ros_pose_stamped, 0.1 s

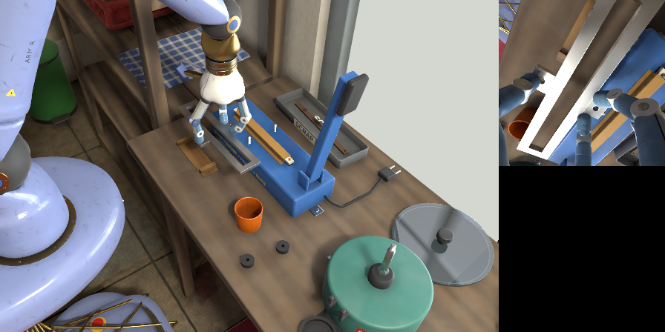R 476 16 924, -1 1 -100, 100 4 -1, 52, tips 0 -60 146, 18 13 146, -16 13 146. Base. Camera 112 -605 1562, 39 56 -73, 82 -57 0
pose: {position: {x: 0.4758, y: 0.0157, z: 0.9243}, orientation: {x: -0.694, y: -0.720, z: -0.001, w: 0.009}}
gripper: {position: 0.0520}
thumb: {thumb_x: 0.0000, thumb_y: -0.0596, thumb_z: 0.1464}
index: {index_x: 0.0176, index_y: 0.0132, index_z: 0.1457}
middle: {middle_x: -0.0161, middle_y: 0.0126, middle_z: 0.1455}
base: {forward: 0.0000, left: 0.0000, turn_left: 0.000}

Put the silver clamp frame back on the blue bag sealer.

pose: {position: {x: 0.5310, y: 0.0056, z: 0.9231}, orientation: {x: -0.700, y: -0.714, z: -0.002, w: 0.004}}
gripper: {position: 0.0371}
thumb: {thumb_x: 0.0000, thumb_y: -0.0326, thumb_z: 0.1441}
index: {index_x: -0.0045, index_y: -0.0027, index_z: 0.1313}
middle: {middle_x: 0.0056, middle_y: -0.0034, middle_z: 0.1311}
base: {forward: 0.0000, left: -0.0001, turn_left: 0.000}
